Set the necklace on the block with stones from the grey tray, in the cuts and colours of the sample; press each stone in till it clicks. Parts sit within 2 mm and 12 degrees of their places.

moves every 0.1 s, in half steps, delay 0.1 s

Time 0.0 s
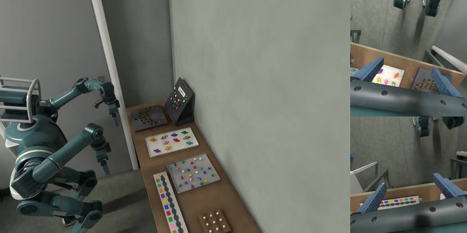C539 R405723444500600500463500593110e361675384 L400724529500600500463500593110e349692578

hold
B501499500
B503496500
B507493499
B510489499
B514485498
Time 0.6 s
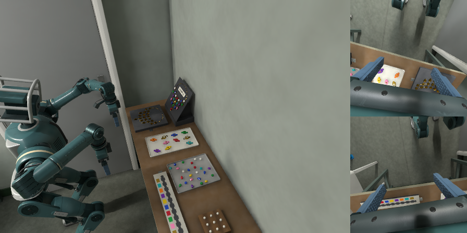C539 R408723442500600500463501593110e364675382 L403724527500600500463500593110e352692577

B517481498
B520478498
B522475498
B525473498
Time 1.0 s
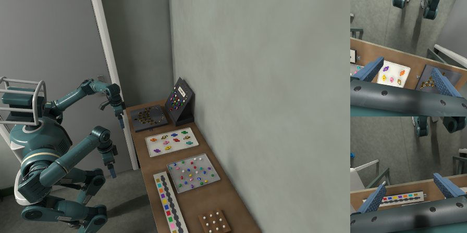C539 R416723438500600500463501593110e371675378 L411724523500600500464500593110e360692573

B528470497
B530467497
B532464496
B533463496
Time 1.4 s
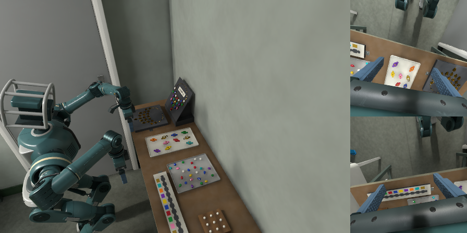C539 R433723428500600500464501593110e389675368 L429724513500600500465500594110e381692562

B535462496
B536461497
B537460497
B537459496
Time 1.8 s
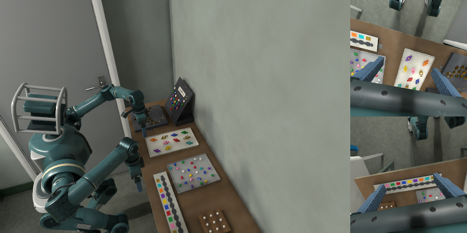C539 R449723418500600500465501594110e403675360 L446724504500600500466500594110e396692554

B536460496
B536460496
B536461496
B536461496
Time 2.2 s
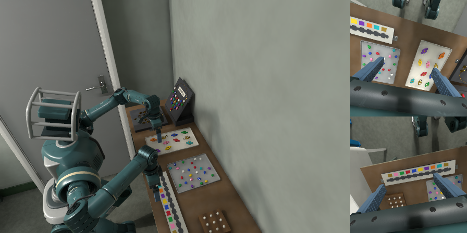C539 R469724407500600500466500594110e422675349 L467724492500600500467499594110e417692543

B534462496
B532464497
B530467497
B528469497
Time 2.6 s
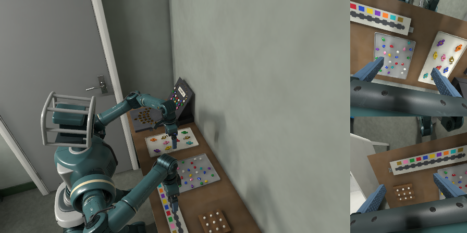C539 R487724395500600500467500594110e440675338 L486724480500600500468499595110e437692532

B526471497
B524474497
B521477498
B518480498
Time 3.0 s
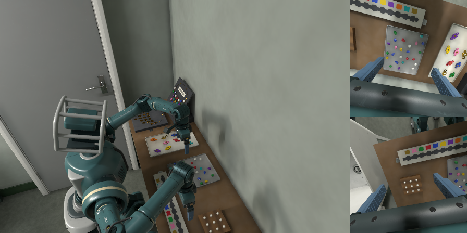C539 R501724386500600500468500595110e453675329 L501724471500600501468499595110e452692524

B515484499
B512488499
B508491499
B505495499
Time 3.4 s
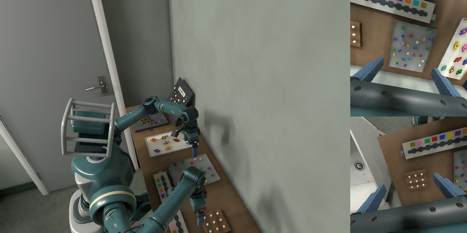C539 R510724381500600500468500595110e462675324 L509724466500600500469499595110e461692519

hold
hold
hold
hold
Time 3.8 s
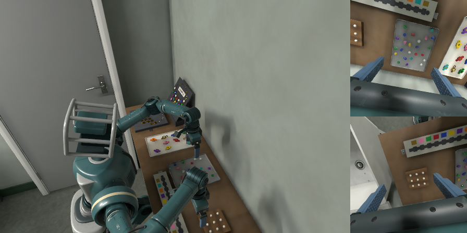C539 R511723380500600500468501595110e463675324 L511724466500600500469500595110e463692518

hold
hold
E505502
E526512
E558527
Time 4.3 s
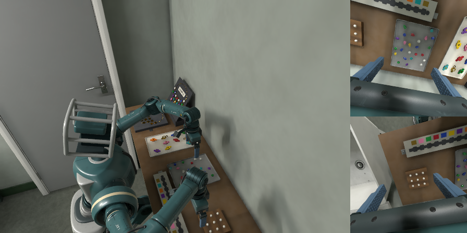C539 R511723380500600500468501595110e463675323 L511724465500600500469500595110e463692518

E591542
E612552
E616554
E600546
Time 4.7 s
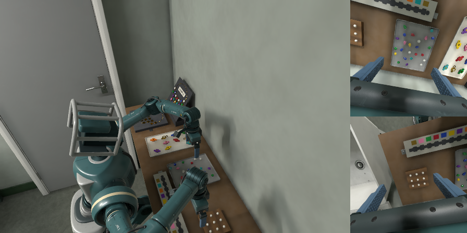C539 R511723380500600500468501595110e463675323 L511724465500600500469500595110e463692518

E568531
hold
hold
hold
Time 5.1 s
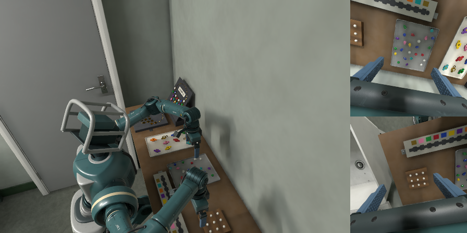C539 R511723380500600500468501595110e463675323 L511724465500600500469500595110e463692518

hold
hold
hold
L497504503500500500460
L493512504499500499460e491494514
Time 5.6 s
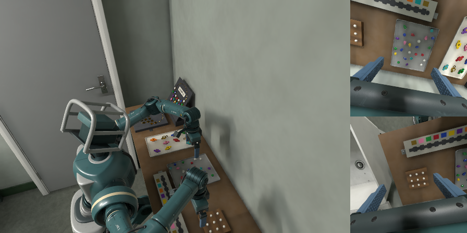C539 R511723380500600500468500595110e463675323 L511724465500600500469500595110e463692518

L487530509499498499460e486496526
L480548513500496500460e488510534
L475570518500496500460e490528539
L475584518500498500460
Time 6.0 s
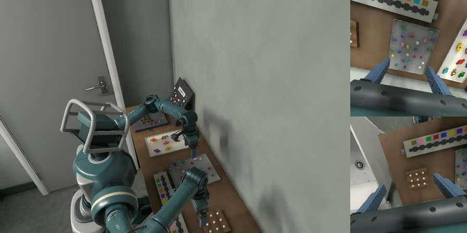C539 R511724380500600500468500595110e463675323 L507734468501600500467500594074e460694525

L475596518499498501460
L475604518499496501460
L475608518500496500467
L477606516
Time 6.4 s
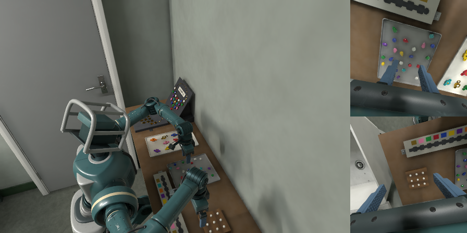C539 R511723380500600500468500595110e463675323 L502755472500600500465500594038e458705533

L484582512
L490552507500498500500
L494524503
L499508501
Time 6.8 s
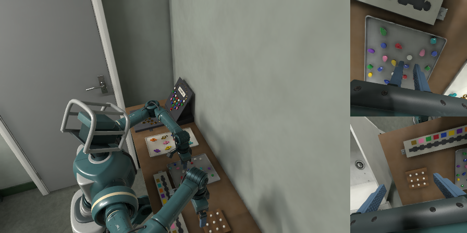C539 R511723380500600500468500595110e463675323 L499768473500600500464500593023e457711536

hold
hold
L497520500
L497540500501500501500
L497548500
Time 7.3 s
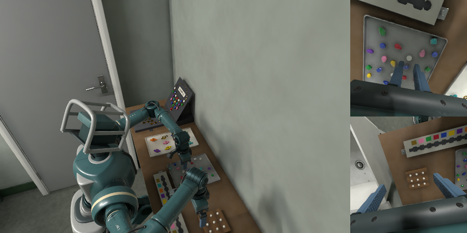C539 R511723380500600500468500595110e463675323 L499771473500600500464500593023e457713536

L500544500
L500532500
L500520500
L500508500e500498500
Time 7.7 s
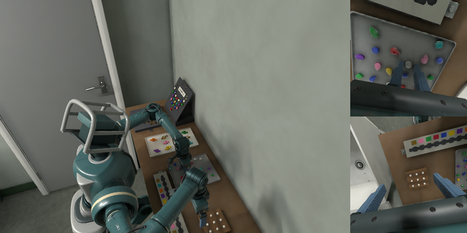C539 R511723380500600500468501595110e463675323 L499779473500600500464500593023e458717536

Le500496500
hold
hold
L500500500500498500477
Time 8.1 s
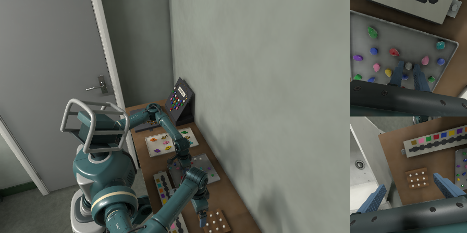C539 R511723380500600500468501595110e463675323 L499779473500600500464500593023e458716536

hold
L500500500500500500500
hold
L500498500
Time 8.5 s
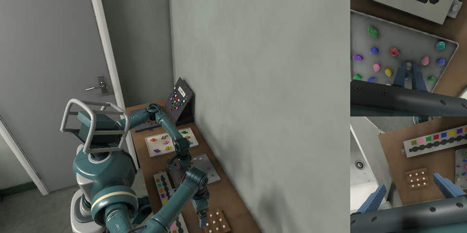C539 R511723380500600500468501595110e463675323 L499779473500600500464500593014e458716536

L500486500
L500470503500498500500
L494458514500492500500
L486456529500482500500
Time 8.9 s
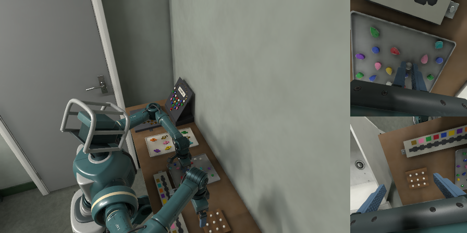C539 R511723380500600500468500595110e463675323 L499775474500600500463500593014e457714537

L477464557500466500500
L468474582500452500500
L460482598500442500500
L457490603499438501500e414492566
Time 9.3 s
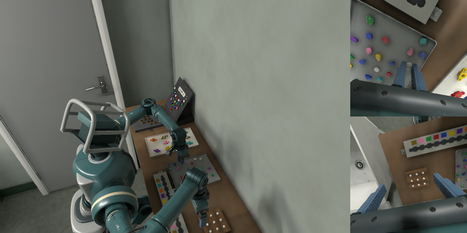C539 R511724380500600500468500595110e463675323 L493768487500600500439500579014e445711549

L457496606499436501500
L457500606500436500500
L455500605501438501500
L457500606501438501500
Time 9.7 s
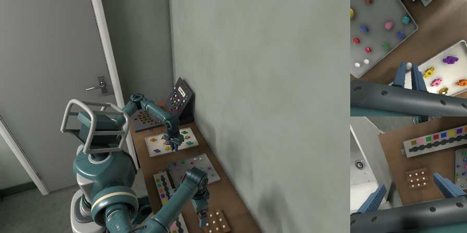C539 R511723380500600500468500595110e463675323 L484767509500600500410501544014e425712561

L458500605500438500500
L457500606500436500500
L455500607501436501500
L457500606501436501500
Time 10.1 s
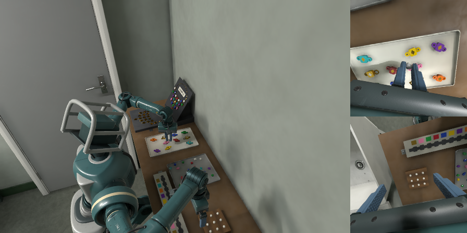C539 R511723380500600500468500595110e463675323 L476767528500600499400500505014e410714565

L457502606500436500500
L457502606500438500500
L455500607500438500500
L457498606500436500500
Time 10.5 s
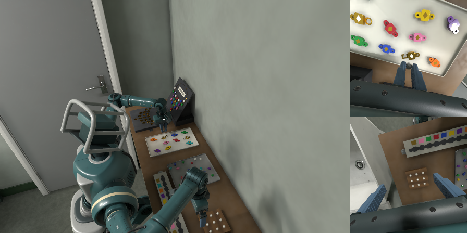C539 R511723380500600500468500595110e463675323 L467768551500600500408500460014e394716566

L457500606500436500500
L457500606501436501500
L457500603501438501500
L457500606500438500500
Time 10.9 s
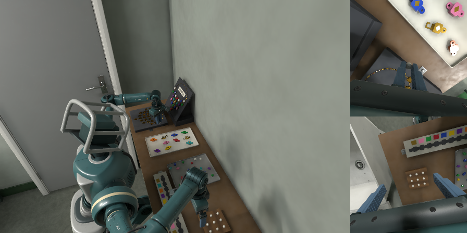C539 R511723380500600500468500595110e463675323 L458767573500600499436500423014e383717565

L455500607500438500500
L457500606500436500500
L458500605501438501500
L458500605501438501500
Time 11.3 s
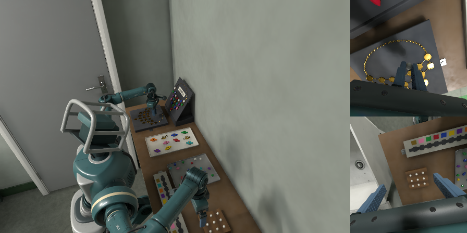C539 R511723380500600500468500595110e463675323 L448767598500600499482499402014e381718565

L461500599503440500500e523494504
Re500496500 L464500591503446500500e527490505
L472500570501458499500e530490502
L484500545501474499500
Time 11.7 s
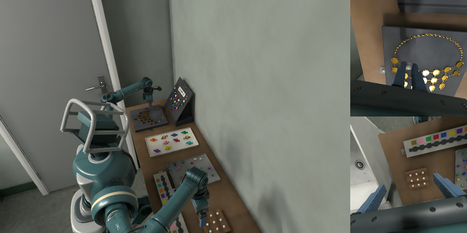C539 R511724380500600500468501595110e463675323 L439767618500600499523499403014e386716566

L495500521501488501500
L498500507501496501500
hold
hold
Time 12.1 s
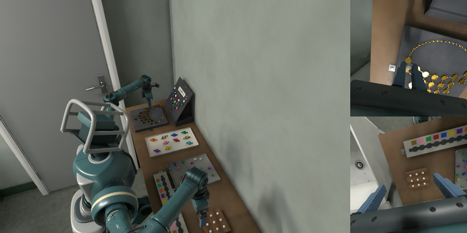C539 R511723380500600500468500595110e463675323 L438768622500600500532500405014e388716566

L500512500
L499524501
L497530503
L499526501
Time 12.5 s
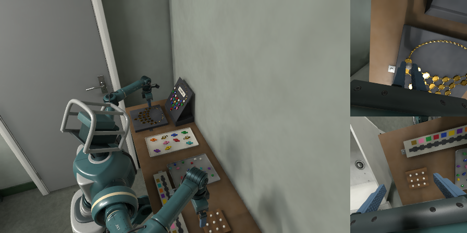C539 R511723380500600500468501595110e463675323 L438771622500600500532500405014e387717566

L500518500
L500512500
L500510500
L500510500
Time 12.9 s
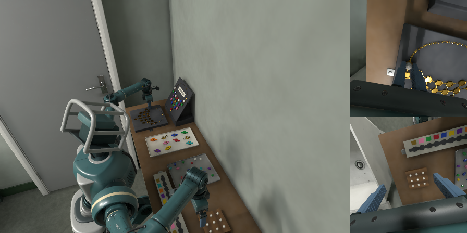C539 R511723380500600500468500595110e463675323 L438774622500600500531500405014e387717566

L500510500
hold
hold
L500504500
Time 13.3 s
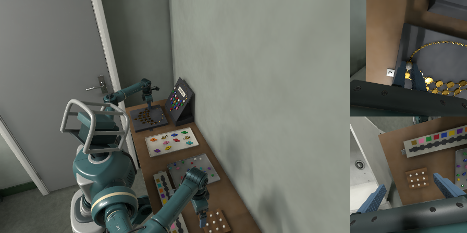C539 R511724380500600500468500595110e463675323 L438774622500600500532500405014e387717566

L500500500
hold
L500498500
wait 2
L500502500
L500504500500500500514
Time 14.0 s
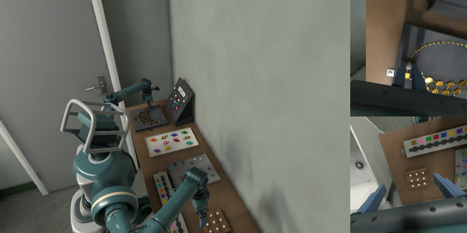C539 R511723380500600500468501595110e463675323 L438774622500600500531500405014e387717566

L500504500500500500505
hold
hold
L500498500
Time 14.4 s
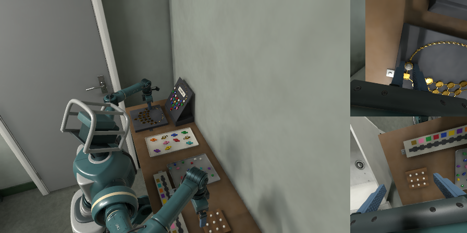C539 R511723380500600500468501595110e463675324 L438775622500600500531500405019e387717566

L500484500
L501470499500502500500
L505468487500504500500
L511476471500508500504
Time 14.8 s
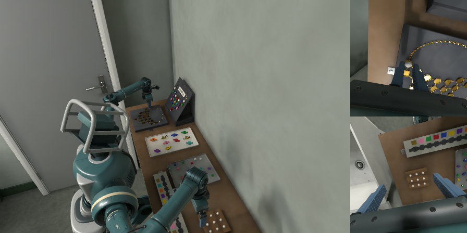C539 R511723380500600500468501595110e463675323 L438770621500600500530500405019e387717566

L520486443500516500500
L530492418500524500500
L536494404500528500500
L539496398500528500500
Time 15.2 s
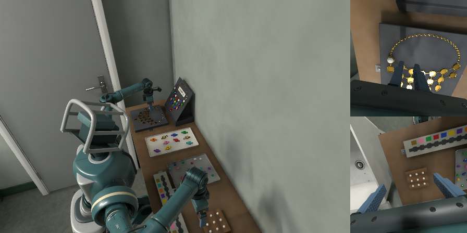C539 R511723380500600500468501595110e463675324 L443768608500600501518501402023e382717565

L539500395499530501500
L537500394497530500500
L537500394497530500500
L539500392499530501500
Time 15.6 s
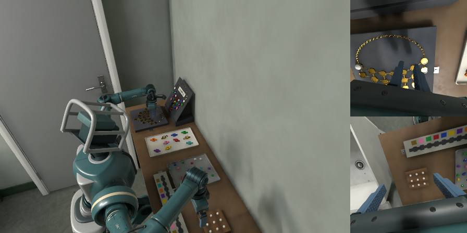C539 R511723380500600500468501595110e463675324 L451767584500600500494500400023e379717565

L540502394500530500500
L540500394499530499500
L540500394497530500500
Re501500501 L539500395499530501500e547488506
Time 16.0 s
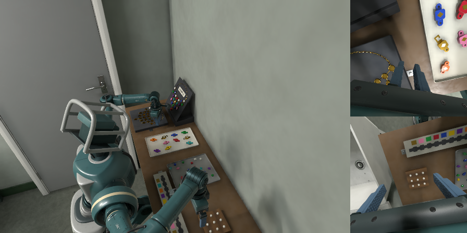C539 R511723380500600500468501595110e463675324 L459767565500600500475501403023e382717565

L538502394500530500500e554484505
L539498395500530500500
L539500395499530501500
L539500395499530499500
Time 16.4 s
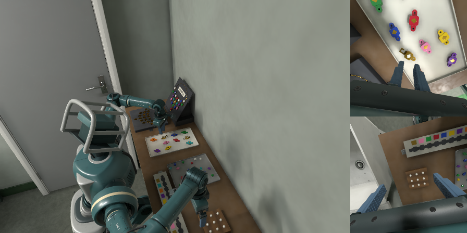C539 R511723380500600500468501595110e463675323 L468767540500600501452500412023e398714566

L537502394499530499500
L539500395500530500500e587484487
L539500395499530501500
L539500395500530500500
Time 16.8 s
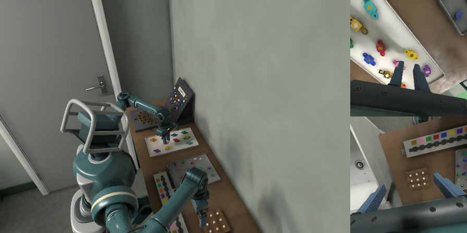C539 R511724380500600500468501595110e463675323 L475768521500600501437500423023e411713565

L539502395499530499500
L539504395499530499500
L537506399500528500500
L533508409500526500500
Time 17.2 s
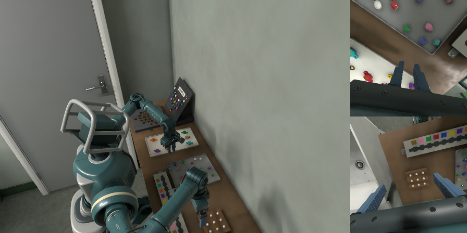C539 R511723380500600500468501595110e463675324 L484768496500600501420500440023e437711555

L525508433499520499500e556498461
L517508457499512499500e535496473
L508504479499506499500
L502502493
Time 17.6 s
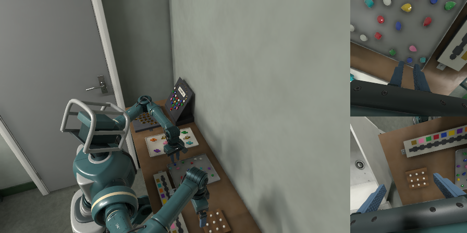C539 R511724380500600500468501595110e463675323 L487770486500600500414500449023e445711549

hold
hold
hold
hold
L499516499501498501500
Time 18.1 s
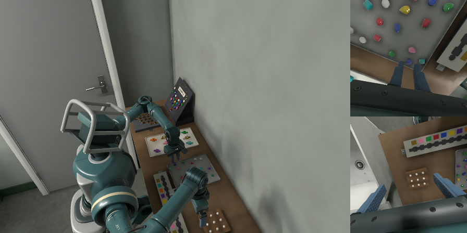C539 R511723380500600500468500595110e463675324 L487770486501600500414500449023e445711548

L499532499501496501500
L499540499500496500500
L500536500
L500526500
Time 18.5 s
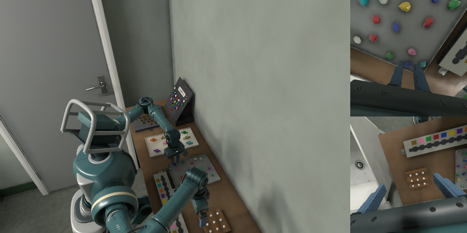C539 R511723380500600500468501595110e463675324 L487776485500600500415500447023e446714548

L500516500
hold
hold
hold
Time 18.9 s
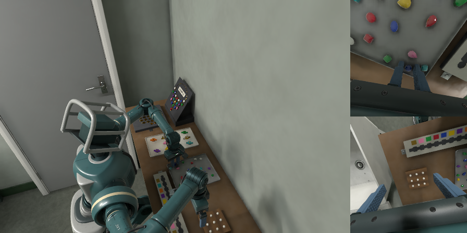C539 R511723380500600500468501595110e463675324 L487779485500600500415500447023e446715548

L500500500500500500477
hold
hold
hold
